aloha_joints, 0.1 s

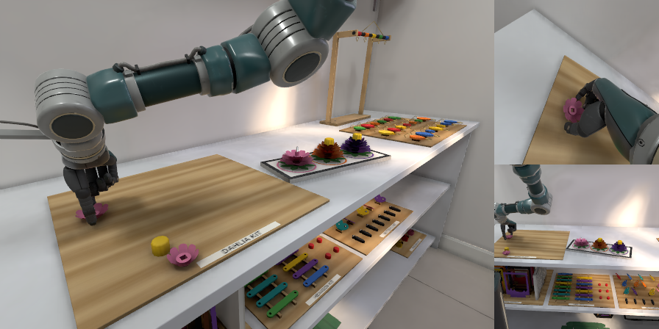R joints 44 16 -75 75 10 -77 92, 578 -16 25, 0 0 -100, 90 -44 0, 37, tips 15 11 125, 15 82 125, 6 43 74, -10 40 66, -21 39 60. Torso joints 811. Base. Camera 100 158 261, 54 -77 -35, -82 -57 -2
[0.771, 0.272, -1.316, 1.304, 0.168, -1.346, 1.599, 0.38, 0.015, 0.011, 0.125, 0.015, 0.082, 0.125, 0.006, 0.043, 0.074, -0.010, 0.040, 0.066, -0.021, 0.039, 0.060, 0.811, 0.000, 0.000, 0.000]

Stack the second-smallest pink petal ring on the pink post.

[0.769, 0.271, -1.317, 1.301, 0.165, -1.343, 1.600, 0.39, 0.015, 0.011, 0.125, 0.015, 0.082, 0.125, 0.006, 0.043, 0.075, -0.011, 0.040, 0.066, -0.022, 0.039, 0.060, 0.811, 0.000, 0.000, 0.000]
